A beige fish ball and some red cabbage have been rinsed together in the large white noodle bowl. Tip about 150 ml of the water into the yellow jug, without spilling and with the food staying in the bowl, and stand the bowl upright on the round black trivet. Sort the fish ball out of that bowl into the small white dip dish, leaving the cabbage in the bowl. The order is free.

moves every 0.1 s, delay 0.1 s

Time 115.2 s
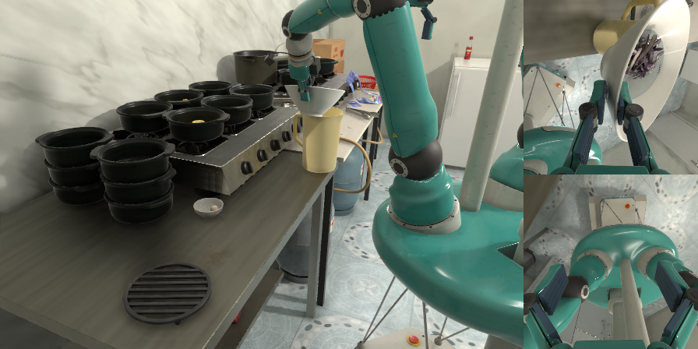C525 R596526511500600500594500534096e659498495 L533565531520584550538446575012e553500439

hold
hold
hold
hold
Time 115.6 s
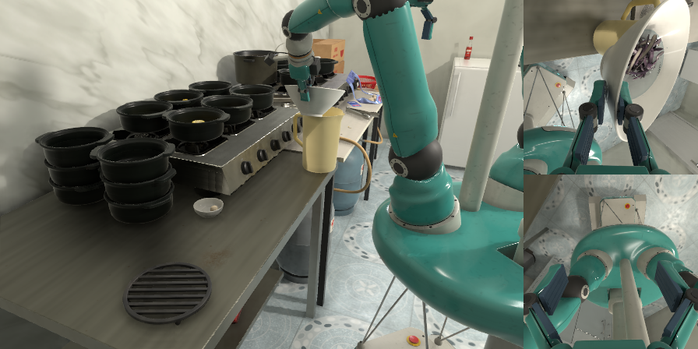C525 R596526511500600500594500534096e659498495 L533565531520584550538446575012e553500439

hold
hold
hold
hold
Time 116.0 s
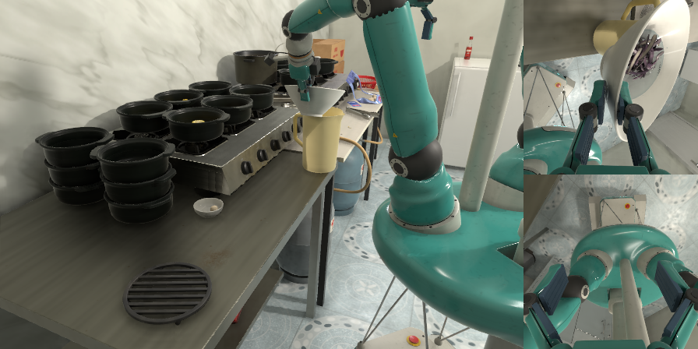C525 R596526511500600500594500534096e659498495 L533565531520584550538446575012e553500439

hold
hold
hold
hold
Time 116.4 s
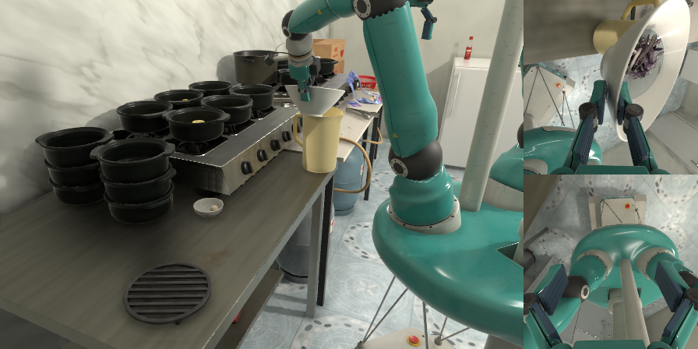C525 R596526511500600500594500534096e659498495 L533565531520584550538446575012e553500439

hold
hold
hold
hold
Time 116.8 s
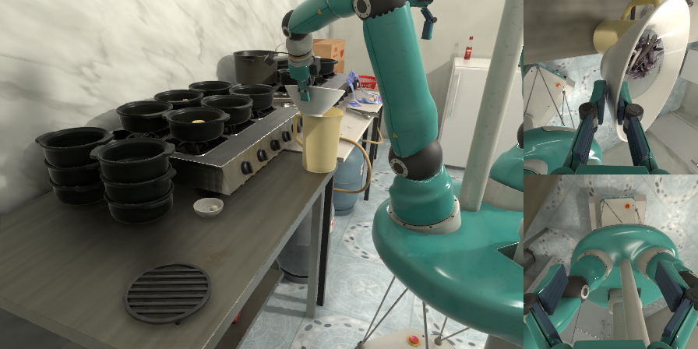C525 R596526511500600500594500534096e659498495 L533565531520584550538446575012e553500439

hold
hold
hold
hold
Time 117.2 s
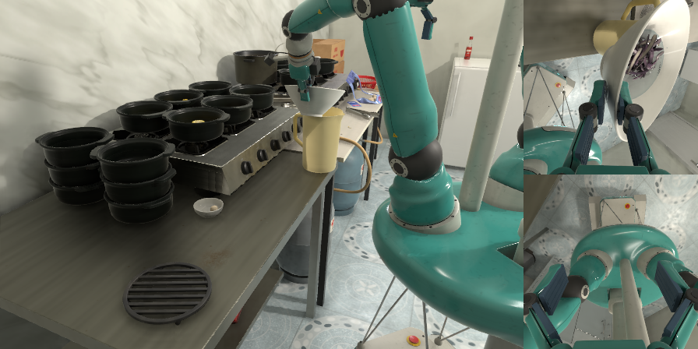C525 R596526511500600500594500534096e659498495 L533565531520584550538446575012e553500439

hold
hold
hold
hold
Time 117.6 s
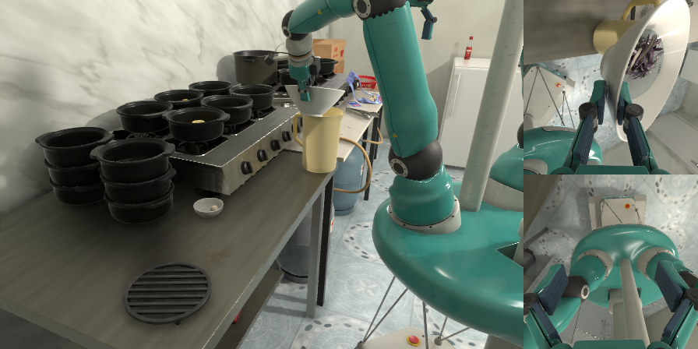C525 R596526511500600500594500534096e659498495 L533565531520584550538446575012e553500439

hold
hold
hold
hold
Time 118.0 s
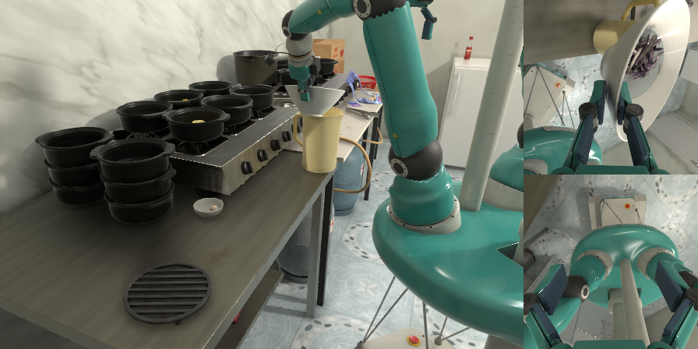C525 R596526511500600500594500534096e659498495 L533565531520584550538446575012e553500439

hold
hold
hold
hold
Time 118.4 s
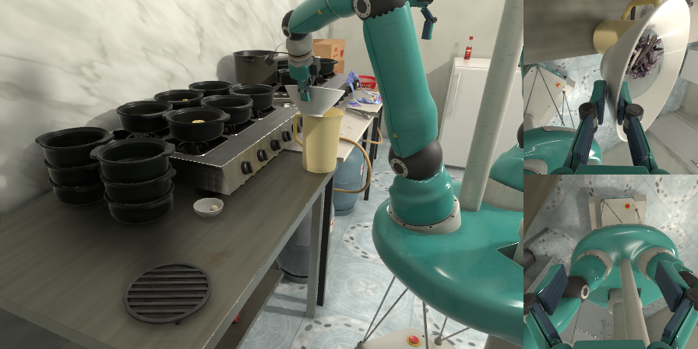C525 R596526511500600500594500534096e659498495 L533565531520584550538446575012e553500439

hold
hold
hold
hold
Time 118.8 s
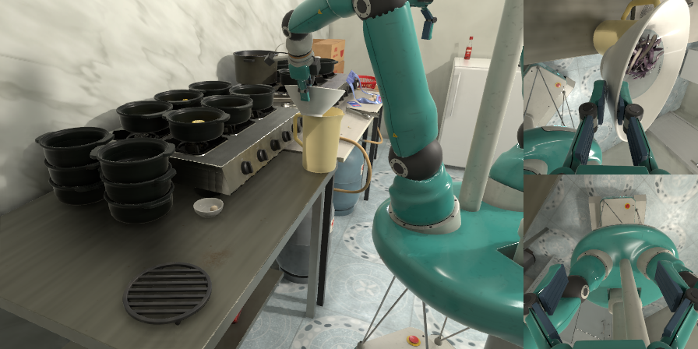C525 R596526511500600500594500534096e659498495 L533565531520584550538446575012e553500439

hold
hold
hold
hold
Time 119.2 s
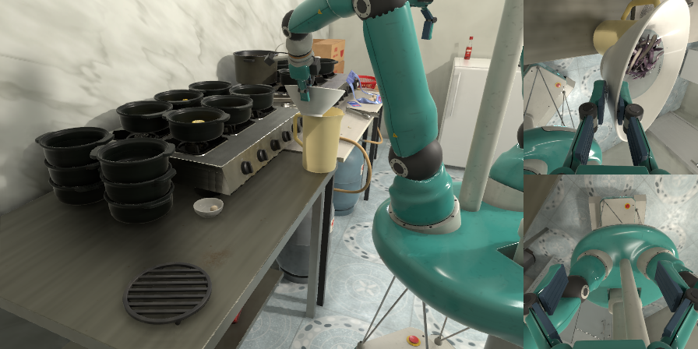C525 R596526511500600500594500534096e659498495 L533565531520584550538446575012e553500439

hold
hold
hold
hold
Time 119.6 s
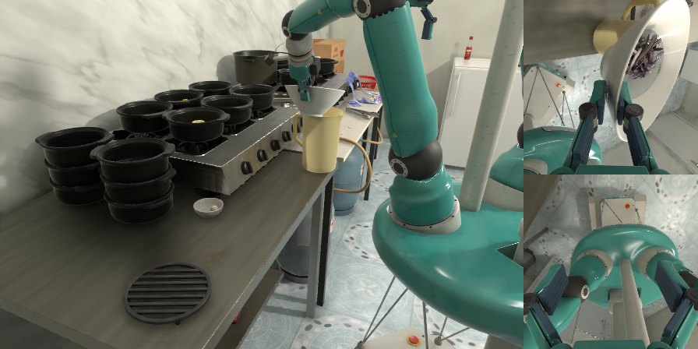C525 R596526511500600500594500534096e659498495 L533565531520584550538446575012e553500439

hold
hold
L501496499501500499500
L501496500500500499500
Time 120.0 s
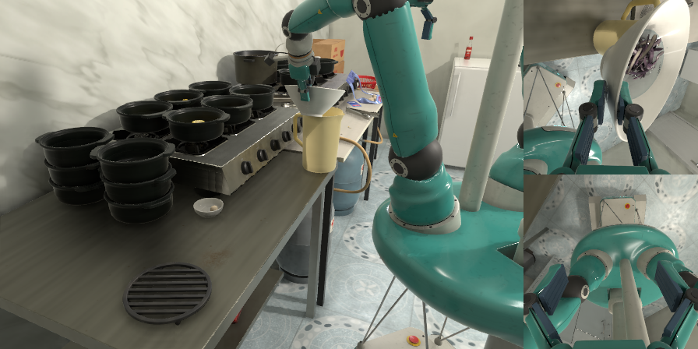C525 R596526511500600500594500534096e659498495 L533565531520584550538446576012e553500439

hold
L501495500501500500500
L501495500501500500500
L501495500500500500500
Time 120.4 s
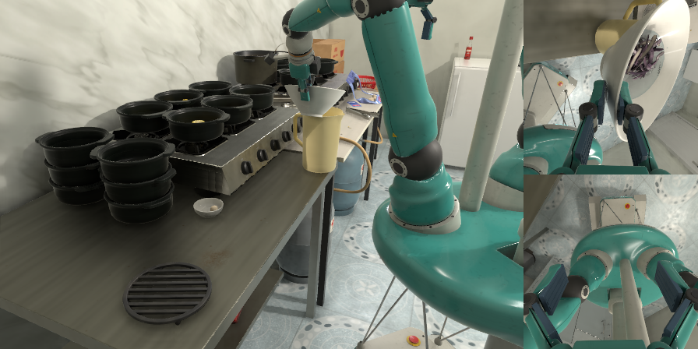C525 R596526511500600500594500534096e659498495 L534565531519586548538448577012e553500439

L501495500499500500500
L501495501499500501500
L501494502499500501500
L503494502499500500500
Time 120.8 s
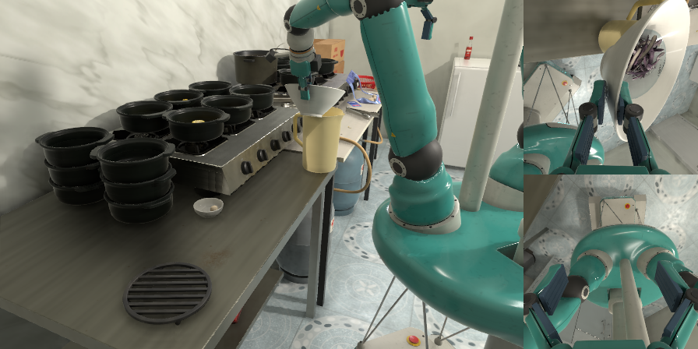C525 R596526511500600500594500534096e659498495 L534564532517588545539452579012e553500441

L503494501499500500500
L502494501499500501500
L502494502499500501500
L502495503499500501500
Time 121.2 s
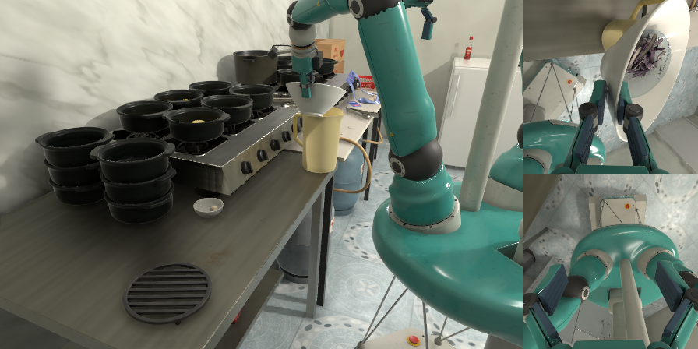C525 R596526511500600500594500534096e659498495 L535563533515590540540457581012e552501443

L502495502499500500500
L502495501499500500500
L502494501500500500500
L502494501500500500500
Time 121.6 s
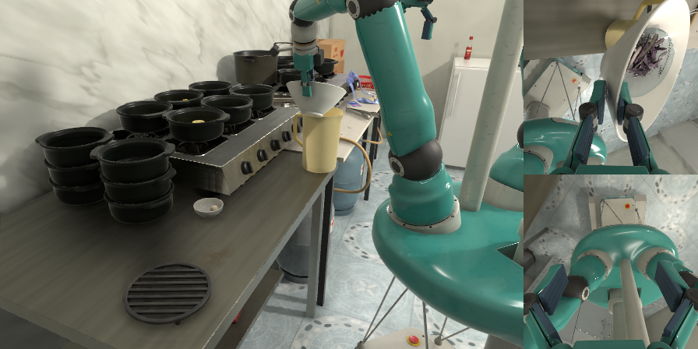C525 R596526511500600500594500534096e659498495 L535562534514592536541461583012e552501445

L502495501500500500500
L502495501499500501500
hold
L502495500500500500500
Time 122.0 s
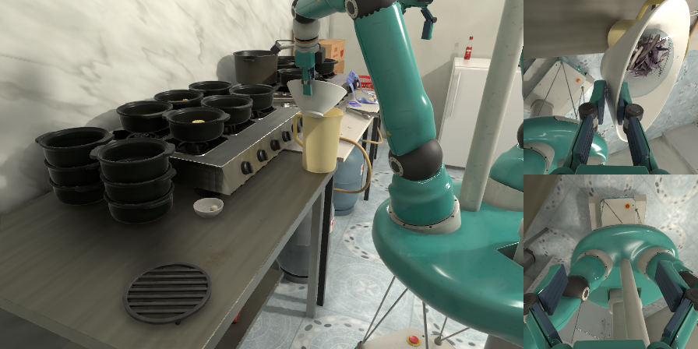C525 R596526512500600500594500534096e659498495 L536562535512594533541465584012e552501447

L502495500500500500500
L501496500500500500500
L500496500
L501495501500500500500
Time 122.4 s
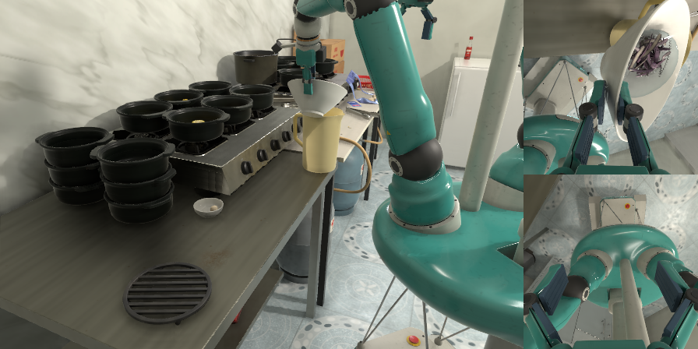C525 R596526512500600500594500534096e659498495 L536561535511595531541468585012e552501448

hold
hold
L500496500501500500500
L500495499
